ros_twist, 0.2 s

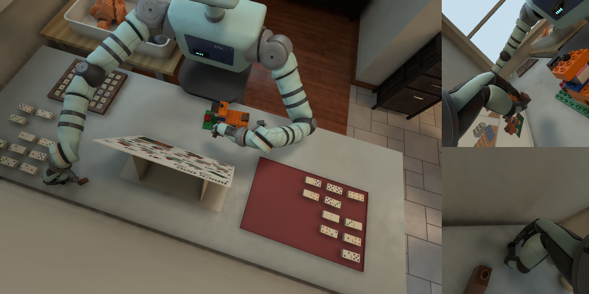R 752 -386 742, 6 0 -100, 60 -80 3, 5, tips 15 26 90, 15 49 91, 5 36 56. L 422 119 869, -10 -42 -90, 1 91 -42, 4, tips 16 -28 104, 15 -50 105, 6 -38 53. Base. Camera 777 199 1597, -39 -6 -92, -30 95 6

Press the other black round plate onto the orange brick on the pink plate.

right_twist: {linear: {x: -0.011, y: 0.001, z: 0.041}, angular: {x: 0.00, y: 0.00, z: 0.05}}
right_gripper: {position: 0.002}
right_thumb: {thumb_x: 0.000, thumb_y: 0.000, thumb_z: 0.000}
right_index: {index_x: 0.000, index_y: 0.000, index_z: 0.000}
right_middle: {middle_x: 0.000, middle_y: 0.000, middle_z: 0.000}
left_twist: {linear: {x: 0.000, y: 0.000, z: 0.000}, angular: {x: 0.00, y: 0.00, z: 0.00}}
left_gripper: {position: 0.000}
left_thumb: {thumb_x: 0.000, thumb_y: 0.000, thumb_z: 0.000}
left_index: {index_x: 0.000, index_y: 0.000, index_z: 0.000}
left_middle: {middle_x: 0.000, middle_y: 0.000, middle_z: 0.000}
cmd_vel: {linear: {x: 0.000, y: 0.000}, angular: {z: 0.00}}
